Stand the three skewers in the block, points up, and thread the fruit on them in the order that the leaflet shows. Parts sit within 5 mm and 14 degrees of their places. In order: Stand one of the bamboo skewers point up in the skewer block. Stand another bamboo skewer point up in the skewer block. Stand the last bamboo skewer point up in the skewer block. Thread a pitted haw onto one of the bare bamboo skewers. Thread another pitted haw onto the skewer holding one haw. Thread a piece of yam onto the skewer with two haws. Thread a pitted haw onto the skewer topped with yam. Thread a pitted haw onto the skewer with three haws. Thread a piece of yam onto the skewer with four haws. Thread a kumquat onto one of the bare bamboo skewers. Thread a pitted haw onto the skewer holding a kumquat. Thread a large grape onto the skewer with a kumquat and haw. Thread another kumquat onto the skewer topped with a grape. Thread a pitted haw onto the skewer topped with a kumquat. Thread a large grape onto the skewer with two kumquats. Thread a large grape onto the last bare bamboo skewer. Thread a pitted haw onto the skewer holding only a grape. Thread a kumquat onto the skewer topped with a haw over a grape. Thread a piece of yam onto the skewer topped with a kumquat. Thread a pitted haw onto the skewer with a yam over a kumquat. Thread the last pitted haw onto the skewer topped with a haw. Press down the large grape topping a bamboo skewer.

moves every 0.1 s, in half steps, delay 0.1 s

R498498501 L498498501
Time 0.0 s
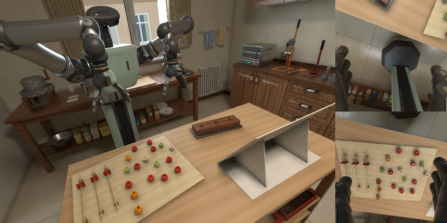C530 R430572401500600500577500564126t500425645i523574647m500574647r477574647e356497396 L501586457500600500423500436126t500576645i523426647m500426647r477426647e528506524

R498496501 L498496501
R500488503e504490499 L500488503e500490497
R500476503e504478499 L500476503e500478497
R498466504e503466498 L497466502e500466497
R497456502e503458500 L497456502e500460497
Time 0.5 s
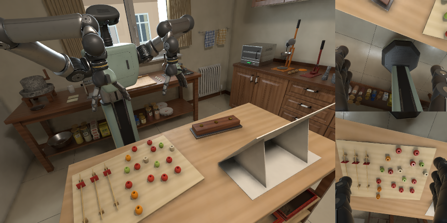C530 R430569401499600500577500564126t500425645i523574647m500574647r477574647e356492396 L501582457500600500423500436126t500576645i523426647m500426647r477426647e528502525

R498448501e504456502 L498448501e499456498
R498448501e504456502 L500448503e497456500
R500452503e503458500 L498454501e499458498
R500458503e504460499 L498458501e499460496
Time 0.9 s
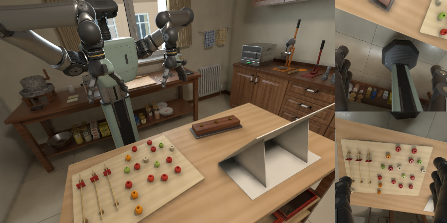C530 R430558401499600500577500564126t500425645i523574647m500574647r477574647e356482397 L501571457500600500423500436126t500576645i523426647m500426647r477426647e528492525

R500460503e503460498 L498460501e499462496
R498460501e503460498 L500458503e500462497
R497458502e503460498 L498458504e500460497
R497454502e504458499 L497456502e500458497
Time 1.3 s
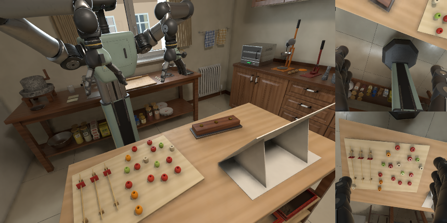C530 R430550401499600500577500564126t500425645i523574647m500574647r477574647e356474397 L501563457500600500423500436126t500576645i523426647m500426647r477426647e528483525

R500458503e504458499 L497458502e499458496
R500460503e504460499 L498460501e499460496
R498458501e504460499 L498458501e500460497
R498456501e504460499 L498458501e500460497
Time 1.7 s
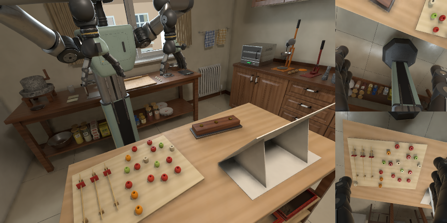C530 R430539401499600500577501564126t500425645i523574647m500574647r477574647e356464397 L501552457500600500423500436126t500576645i523426647m500426647r477426647e528474525

R497458502e503460500 L500458503e500462497
R498460504e504460499 L500458503e500462497
R500458503e504458499 L497456502e500460497
R500458503e504460499 L497458502e500460497
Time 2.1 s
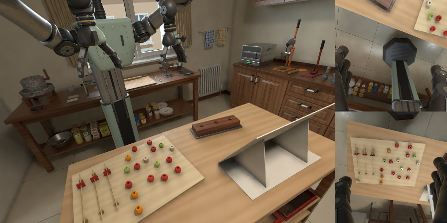C530 R430530401499600500577500564126t500425645i523574647m500574647r477574647e356455397 L501544457500600500423500436126t500576645i523426647m500426647r477426647e528465525

R498458501e504460499 L500460503e500460497
R497464502e503464498 L500466503e502464496
R497474502e504468495 L498474501e504468495
R500486503 L497484502
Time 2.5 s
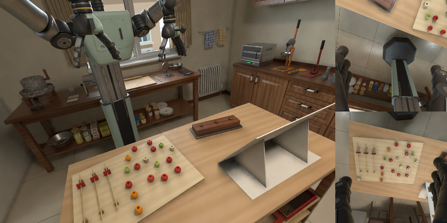C530 R430523401499600500577500564126t500425645i523574647m500574647r477574647e356447396 L501536457500600500423500436126t500576645i523426647m500426647r477426647e528457525

R498494501
hold
hold
hold
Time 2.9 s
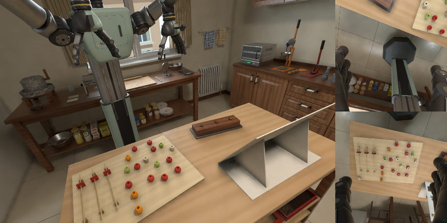C530 R430522401499600500577500564126t500425645i523574647m500574647r477574647e356447396 L501536457500600500423500436126t500576645i523426647m500426647r477426647e528457525

hold
B502505499
B506514497
B511524494
B515534492
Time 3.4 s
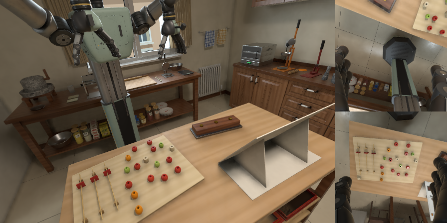C530 R433522402500600500578500563126t500425645i523574647m500574647r477574647e361447398 L504535457500600500422500437126t500576645i523426647m500426647r477426647e534457525

B519543491
R510498507 B522550490
B525555488
B526558487
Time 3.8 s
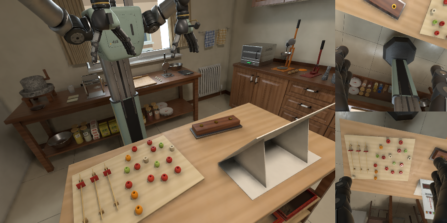C530 R451522407499600500579501561126t500425645i523574647m500574647r477574647e380447405 L524536460500600500421500439126t500576645i523426647m500426647r477426647e556457527

B527559486
L496498501 B527559487
B526558487
B524554488
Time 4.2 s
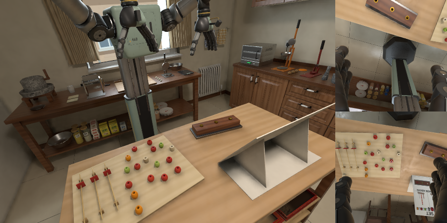C530 R473522412500600500582500558126t500425645i523574647m500574647r477574647e402447413 L548536462500600500418500442126t500576645i523426647m500426647r477426647e583457527

B521548489
B517540491
B514531493
B510522495
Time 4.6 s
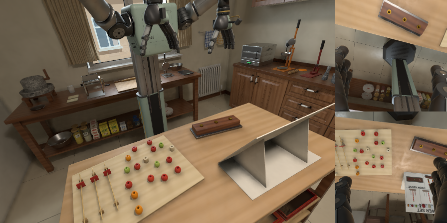C530 R492522416499600500583501555126t500425645i523574647m500574647r477574647e418447419 L569536463499600500417499445126t500576645i523426647m500426647r477426647e603457527

B505510498
hold
hold
hold
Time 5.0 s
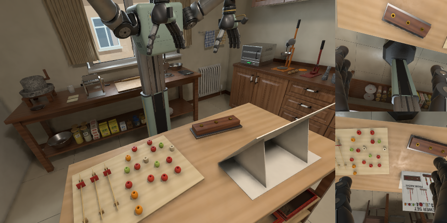C530 R494522416499600500584500555126t500425645i523574647m500574647r477574647e420447419 L571536463500600500416500446126t500576645i523426647m500426647r477426647e605457527

hold
hold
hold
hold
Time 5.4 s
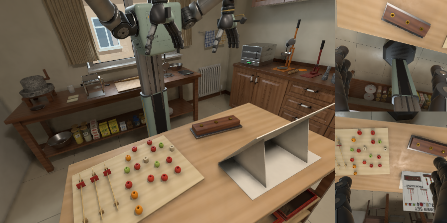C530 R494522416499600500584500555126t500425645i523574647m500574647r477574647e420447419 L571536463500600500416500445126t500576645i523426647m500426647r477426647e605457527

hold
hold
R494504492t500502500i500498500m500498500r500498500e502494503 L496506505
R493514478500502500500t500505500i500495500m500495500r500495500e502488509 L499516508e498498501
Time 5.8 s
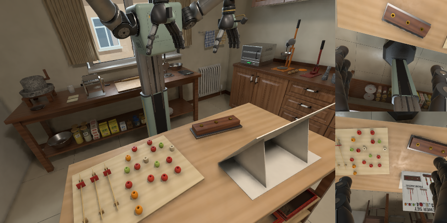C530 R494523416499600500584500555126t500425645i523574647m500574647r477574647e420446419 L571536463500600500416500445126t500576645i523426647m500426647r477426647e606457527

R492526456498510501500t500508500i500492500m500492500r500492500e501484512 L502532513e499496506
R487538437497520500500t500510500i500490500m500490500r500490500e503486510 L502546519500498500500e502498509
R480546425494536499500t500510500i500490500m500490500r500490500e500504497 L502562529497496500500e506502515
R476550423492550499500t500508500i500489500m500489500r500489500e498524481 L505570536497494500500e507504520
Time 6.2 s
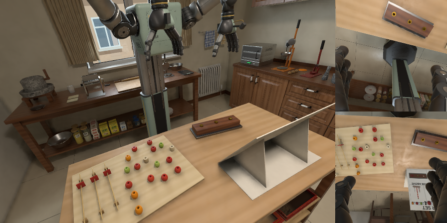C530 R491531402499600498591502541108t500436646i523562647m500562647r477562647e420444421 L572547467500600500417500444126t500576645i523426647m500426647r477426647e606456530

R476550428490558497500t500507499i500489499m500489499r500489499e497534477 L505572544497492500500e516518521
R474550432490560497500t500506499i500489499m500489499r500489499e497534477 L506572551496490498500e524534522
R474548437489560496500t500506500i500490500m500490500r500490500 L506570554496488498500e531552524
R474548439489562496500t500507499i500489500m500489500r500489500 L508568554496488498500
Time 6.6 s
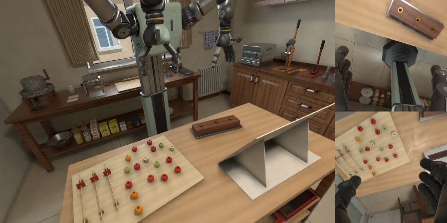C530 R487541388499600493600502503090t500442645i523550646m500550646r477550646e419452416 L573560475501600498420500439126t500576645i523426647m500426647r477426647e611463535

R472550443489560496500t500508499i500489500m500489500r500489500 L510566556496490498500
R470552445488560494500t500510500i500488500m500488500r500488500 L511564557496490498500
R469554446488562491500t500510500i500488500m500488500r500488500 L510562560496488498500
R467554450490560490500t500510500i500488500m500488500r500488500 L509560558496488498500
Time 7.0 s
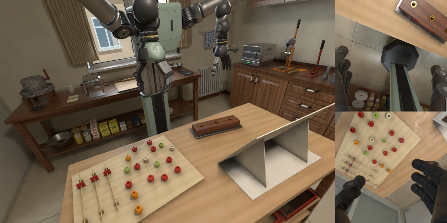C530 R481552375498599487591496458069t500451645i523537646m500537646r477537646e416460412 L575575487502600495426499433126t500576645i523426647m500426647r477426647e616474543

R464558452490560490500t500510500i500488500m500488500r500488500 L510560560497490500500e520564553
R462560453490560490500t500510500i500495500m500495500r500495500 L513560563497490500500e516566561
R462560456490558490500t500511500i500495500m500495500r500495500e480560483 L514558565496488498500e511566567
R459560459489558488500t500512500i500497500m500497500r500497500e474566485 L514556565496488498500e501568574
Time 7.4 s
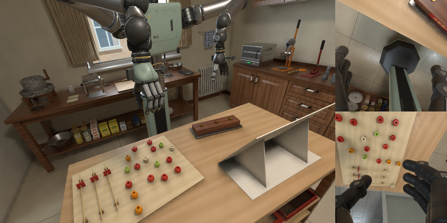C530 R474565363498598481562487423047t500461645i523526646m500526646r477526646e412471408 L578588500503600493432497427126t500576645i523426647m500426647r477426647e619488557

R455562464488558487500t500512500e470566490 L513556563496490498500e495564579
R453560468489558486500t500504500i500497500m500497500r500497500e471562495 L514556565496490498500e487556588
R451562472489558486500t500512496i500492498m500492498r500492498e469560499 L512556566496488498500e479550591
R452566476488560484500t500502500i500499500m500499500r500499500e467564503 L515556569498488497500e473540591
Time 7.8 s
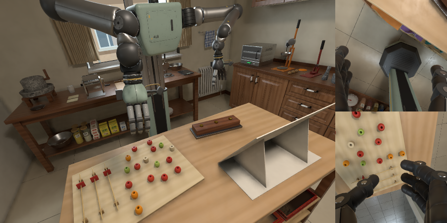C530 R463581354497596474516475405031t500473645i523521646m500521646r477521646e405485407 L582603515505599491439496421126t500576645i523426647m500426647r477426647e617500577

R451564482490558483500t500503500i500499500m500499500r500499500 L518554567496490498500
R448566487490556483500i500504501m500504501r500504501 L518552564496490498500
R460548493491544484500t500500501 L515540549496492498500
R472534499494530489500e477530510 L508528534497494500500
